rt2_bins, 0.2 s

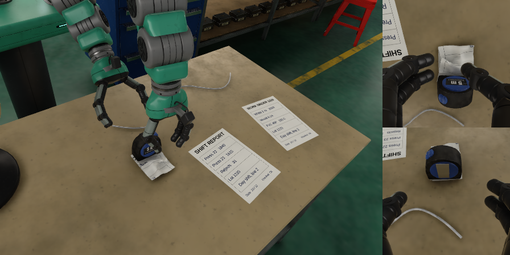R 659 -13 77, 76 -12 -64, -16 -99 0, 101, tips 0 -60 146, 12 58 146, -12 58 146. L 811 -19 94, 15 0 -99, -23 -97 -4, 33, tips 0 27 146, 12 -23 146, -12 -23 146. Camera 1099 -372 602, -39 60 -70, 74 66 14

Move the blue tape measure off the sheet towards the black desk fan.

0 133 129 126 128 128 128 50 128 128 128 128 128 128 128 128 128 129 121 118 130 126 119 186 128 129 128 128 126 128 128 126 128
